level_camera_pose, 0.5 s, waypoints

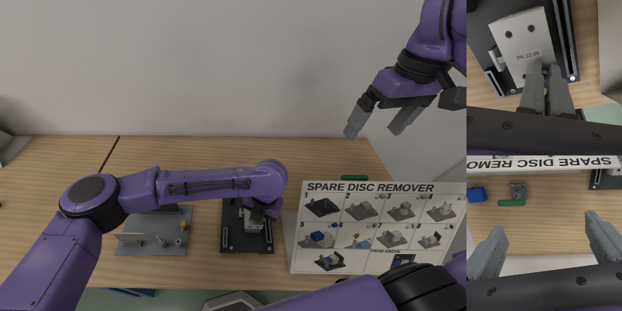R 297 276 310, 0 100 0, -99 0 -14, 94. L 75 561 236, 0 100 0, 90 0 -44, 9. Base. Camera 659, 0 76 65, 100 0 0
R574569327500600500401500486094 L519640309500600500590500456009 B500500500

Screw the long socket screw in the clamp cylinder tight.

R574569328 L519640309500600500591500459018
